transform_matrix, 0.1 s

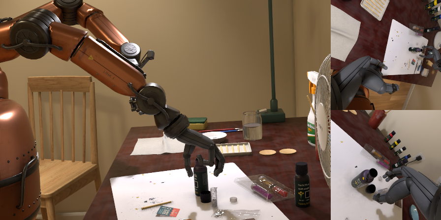R 692 -250 77, 1 1 -100, 100 0 1, 48, tips 13 9 105, 20 70 105, 5 69 105, -8 34 56. L 504 59 191, -8 -99 -11, -34 -7 94, 33, tips 13 -8 105, 13 -71 106, 5 -37 62, -9 -33 56. Camera 722 -1500 503, -8 97 -21, 99 7 -8
right matrix: -0.002 1.000 0.007 0.692 1.000 0.002 0.005 -0.250 0.005 0.007 -1.000 0.077; gripper: 0.048; thumb: 0.013 0.009 0.105; index: 0.020 0.070 0.105; middle: 0.005 0.069 0.105; ring: -0.008 0.034 0.056
left matrix: 0.935 -0.344 -0.081 0.504 -0.113 -0.073 -0.991 0.059 0.335 0.936 -0.107 0.191; gripper: 0.033; thumb: 0.013 -0.008 0.105; index: 0.013 -0.071 0.106; middle: 0.005 -0.037 0.062; ring: -0.009 -0.033 0.056

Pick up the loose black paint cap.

right matrix: -0.002 1.000 0.007 0.692 1.000 0.002 0.005 -0.250 0.005 0.007 -1.000 0.076
left matrix: 0.958 -0.287 -0.025 0.501 -0.032 -0.023 -0.999 0.043 0.286 0.958 -0.031 0.198; thumb: 0.013 -0.009 0.104; middle: 0.005 -0.036 0.061
